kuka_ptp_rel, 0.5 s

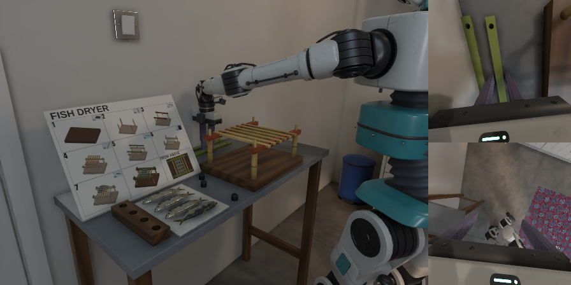R joints 101 67 -78 126 -73 105 -68, 340 -272 263, 0 0 -100, -77 -64 0, 128. L joints 70 42 -74 43 78 -81 -59, 576 456 15, 0 0 -100, -85 -52 0, 32. Torso joints 380. Base. Camera -530 732 412, 92 -25 -31, -27 -96 0

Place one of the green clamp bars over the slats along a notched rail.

L: PTP_REL {A1 -0.02, A2 0.03, A3 0.00, A4 0.07, A5 0.01, A6 -0.01, A7 0.04}
L: GRIP(0.0)
